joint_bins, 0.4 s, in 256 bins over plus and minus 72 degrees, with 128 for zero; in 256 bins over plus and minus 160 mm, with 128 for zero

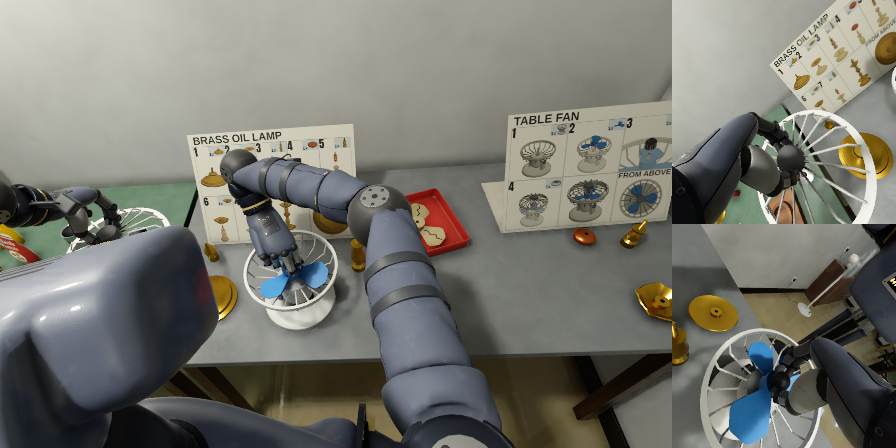R joints 88 -8 -99 54 -69 114 30, 476 34 161, 0 0 -100, -82 -57 0, 19, tips 16 30 124, 24 64 125, 6 65 125, -10 43 56, -22 42 51. L joints 6 110 -4 126 83 -50 44, 451 370 287, 0 -1 -100, -100 0 0, 32, tips 16 -21 124, 25 -68 126, 7 -68 125, -10 -43 56, -22 -42 51. Torso joints 674. Camera 28 -159 820, 64 12 -76, 8 -99 -8

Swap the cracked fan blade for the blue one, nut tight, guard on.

126 139 133 132 144 110 175 13 128 128 128 128 128 128 128 128 128 128 128 128 128 128 128 129 128 127 128 128 128 127 46 128 128 128 128 128 128 128 128 128 128 128 128 128 128 128 128
